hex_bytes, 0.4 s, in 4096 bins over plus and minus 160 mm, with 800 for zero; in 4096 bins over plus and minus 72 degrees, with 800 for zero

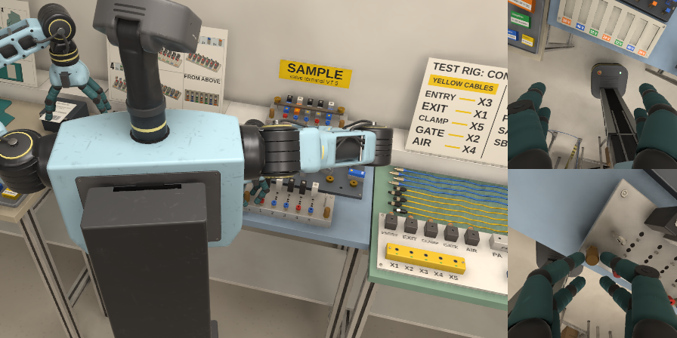R 24 941 954, 0 100 0, 95 0 33, 18, tips 18 -17 131, 19 17 131, -19 17 131, -19 -17 131. L -401 651 942, 0 100 0, 99 0 11, 112, tips 19 66 131, 19 -66 131, -19 -66 131, -19 66 131. Base. Camera 992, 3 66 75, 100 -4 0

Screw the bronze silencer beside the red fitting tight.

81B78B7F88017FFB27FFF80083F7E28007847C88007897CA80086F7C6800800800800800800000800800800800800800800800800800800800800800800
